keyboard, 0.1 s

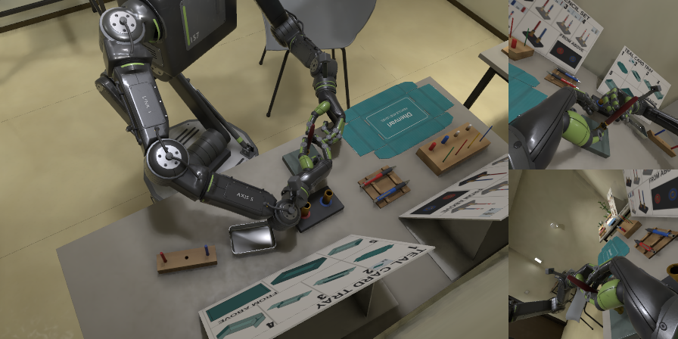R 169 788 599, -13 -1 99, 99 1 13, 9, tips 15 34 125, 24 58 126, 7 58 126, -10 43 56, -22 42 51. L 195 819 643, -57 31 -76, -80 0 60, 34, tips 15 -22 124, 23 -71 126, 6 -71 125, -10 -40 66, -22 -39 59. Base. Camera 1640, 2 84 54, 100 -3 0

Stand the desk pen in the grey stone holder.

R> f1 x9
